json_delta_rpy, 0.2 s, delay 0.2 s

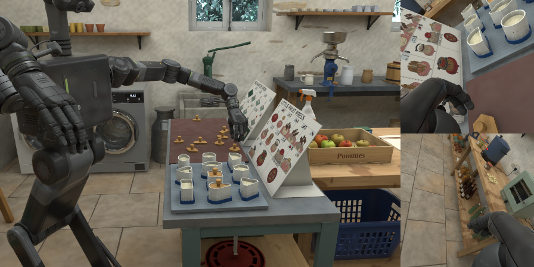R 370 -360 363, 0 0 -100, 100 0 0, 96, tips 15 -12 123, 21 106 124, 4 106 125, -13 107 122, -28 104 102. L 384 593 74, 0 0 -100, -74 68 0, 33, tips 14 -23 124, 24 -71 125, 7 -71 125, -10 -40 66, -22 -39 60. Base. Camera 902 -796 587, -43 85 -32, 89 45 0

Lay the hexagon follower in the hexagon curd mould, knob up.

{"left": {"position": {"x": -1.3, "y": 0.8, "z": -11.6}, "grip": 0.32, "thumb": {"thumb_x": 0.9, "thumb_y": -2.1, "thumb_z": 0.0}, "index": {"index_x": 0.0, "index_y": 2.1, "index_z": 0.0}, "middle": {"middle_x": 0.0, "middle_y": 2.8, "middle_z": 0.1}}}
